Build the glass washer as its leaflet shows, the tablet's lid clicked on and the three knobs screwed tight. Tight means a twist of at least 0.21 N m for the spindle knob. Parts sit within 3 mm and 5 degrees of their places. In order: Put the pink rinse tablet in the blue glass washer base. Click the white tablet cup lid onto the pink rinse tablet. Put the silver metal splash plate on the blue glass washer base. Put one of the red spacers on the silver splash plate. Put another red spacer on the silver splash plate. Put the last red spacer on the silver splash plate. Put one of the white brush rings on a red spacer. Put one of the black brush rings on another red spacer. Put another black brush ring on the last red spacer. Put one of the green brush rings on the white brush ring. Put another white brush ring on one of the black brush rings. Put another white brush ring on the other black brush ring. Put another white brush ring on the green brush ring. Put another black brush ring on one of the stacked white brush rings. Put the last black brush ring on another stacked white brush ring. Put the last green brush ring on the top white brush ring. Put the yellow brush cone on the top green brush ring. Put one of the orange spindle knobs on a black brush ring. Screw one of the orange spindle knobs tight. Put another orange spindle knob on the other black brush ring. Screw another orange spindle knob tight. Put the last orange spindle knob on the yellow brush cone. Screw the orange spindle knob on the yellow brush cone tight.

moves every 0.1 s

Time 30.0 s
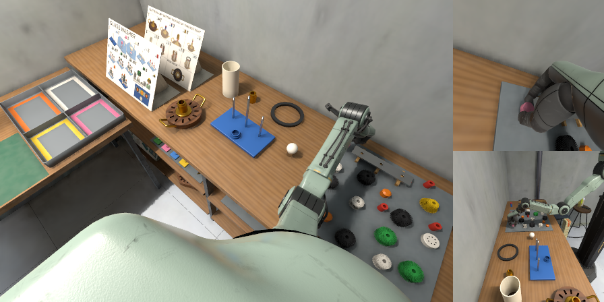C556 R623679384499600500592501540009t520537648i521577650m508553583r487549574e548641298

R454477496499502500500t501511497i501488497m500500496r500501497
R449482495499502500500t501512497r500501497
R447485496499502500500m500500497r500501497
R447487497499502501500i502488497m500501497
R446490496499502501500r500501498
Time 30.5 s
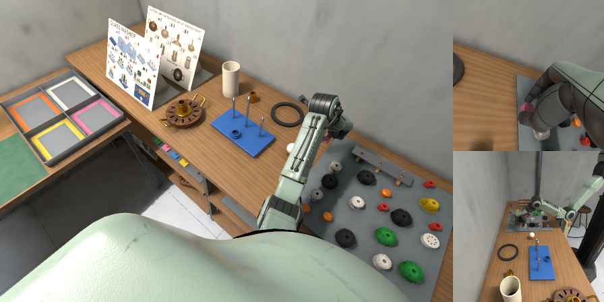C556 R594667381500600500593500536009t520537648i521577650m508554577r487550569e534648295

R444493496499502501500
R444495497499502501500
R446497498499502501500
R446499498499502501500
R444501499
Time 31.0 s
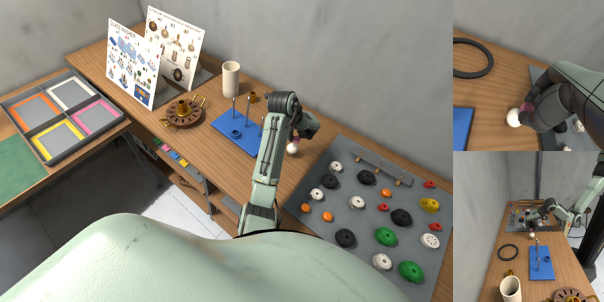C556 R567665379500600500594500533009t520537648i521577650m508554576r487551568e520653292

R443504501499502501500
R443506504499503501500
R445508510500503500500
R447510516500503500500
R449512521499503501500
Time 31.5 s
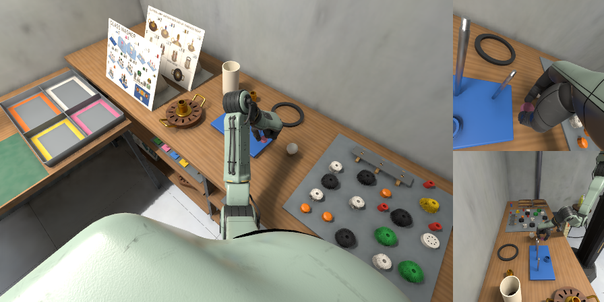C556 R536668382500600500596500528009t520537648i521577650m508554576r487551568e507653294

R452513526499504501500
R456513530500504501500
R461513532501504501500
R471511528501504501500
R481507522501503501500
